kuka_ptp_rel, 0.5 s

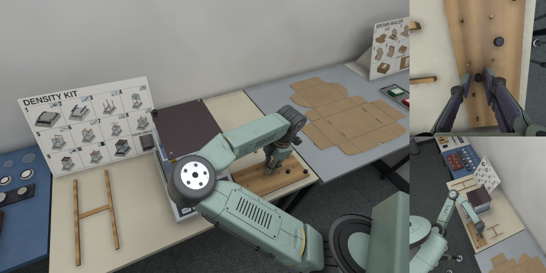R joints -16 106 84 130 74 84 17, 450 -279 854, 0 0 -100, -76 65 0, 26. Torso joints 607. Base. Camera 425 235 1542, 34 -55 -76, -84 -54 1

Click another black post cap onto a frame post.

PTP_REL {A1 -0.36, A2 -0.37, A3 0.19, A4 0.34, A5 0.47, A6 -0.44, A7 0.08}
GRIP(0.5)
